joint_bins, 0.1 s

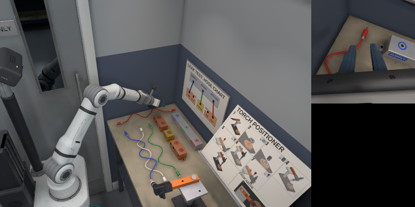R joints -34 38 88 103 -11 70, 720 392 943, 74 27 -62, 48 -85 21, 26. Torso joints 407. Camera 260 -825 1975, 25 74 -62, 95 -30 4

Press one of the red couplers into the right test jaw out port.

127 136 115 145 117 124 60 128
